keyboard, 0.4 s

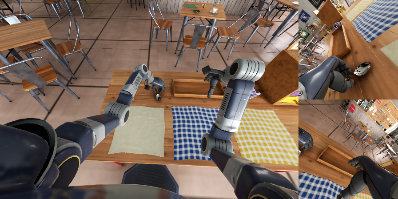R 310 439 392, 0 100 0, 20 0 98, 96, tips 15 -12 123, 21 106 124, 4 106 125, -13 107 122, -28 104 102. L 62 642 531, -1 100 7, -99 0 -11, 20, tips 15 -30 124, 21 -64 125, 4 -66 125, -12 -65 121, -28 -68 109. Base. Head 12 54. Camera 661, 0 81 58, 100 0 0

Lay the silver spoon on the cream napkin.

L> x13 thumb 0 -4 0 index 0 6 0 middle 0 7 -1 ring 0 6 0 little 0 7 0
